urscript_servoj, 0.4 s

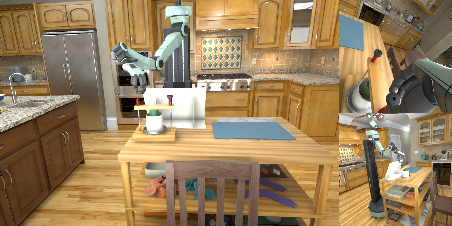R joints 39 49 64 37 -102 -67, 671 -323 283, -1 1 -100, 77 64 0, 25, tips 20 35 148, 31 79 150, 8 78 149, -13 52 68. Torso joints 842. Base. Camera 1943 -246 496, -96 7 -27, 9 100 -3
servoj([0.6853, 0.8465, 1.1230, 0.6484, -1.7831, -1.1726])
rq_move(200)
set_thumb([0.020, 0.035, 0.148])
set_index([0.031, 0.079, 0.150])
set_middle([0.008, 0.078, 0.149])
set_ring([-0.013, 0.052, 0.068])
set_torso([0.842])
set_base([0.000, 0.000, 0.0000])

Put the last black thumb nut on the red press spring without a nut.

servoj([0.6967, 0.8679, 1.0478, 0.6454, -1.7507, -1.2320])
rq_move(234)
set_thumb([0.022, 0.050, 0.144])
set_index([0.030, 0.071, 0.147])
set_middle([0.008, 0.071, 0.147])
set_ring([-0.013, 0.051, 0.068])
set_base([0.000, 0.000, -0.0003])
